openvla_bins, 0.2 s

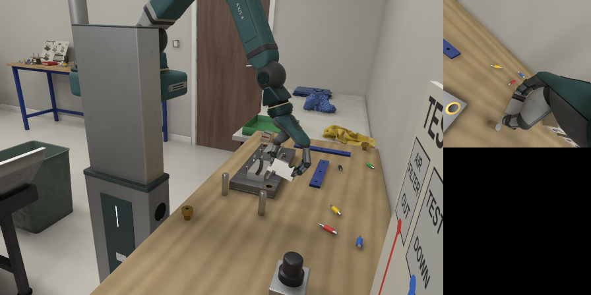R 170 47 819, -26 88 39, 84 41 -36, 50, tips 15 14 125, 21 79 125, 4 79 125. Base. Camera 490, 4 -93 -36

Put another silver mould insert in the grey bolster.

128 125 137 129 100 130 92 128 128 128 128 128 128 128 128 128 128 128 128
